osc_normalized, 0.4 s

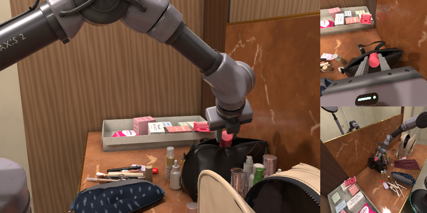R 670 212 169, 27 65 -71, 96 -16 22, 33. Camera 325 -524 443, 19 95 -23, 98 -20 0

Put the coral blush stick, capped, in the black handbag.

[0.023, -0.029, -0.018, -0.626, -0.016, 0.008, 0.57]
